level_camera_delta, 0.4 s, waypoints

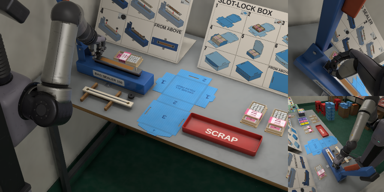R -218 1141 1535, 0 100 0, 49 0 87, 17, tips 13 24 104, 21 54 105, 5 54 105, -8 34 50. Camera 1239, -2 67 75, 100 3 0

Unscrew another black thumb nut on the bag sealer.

R499499501500421500485t503526490i497487495m500487494r500501499
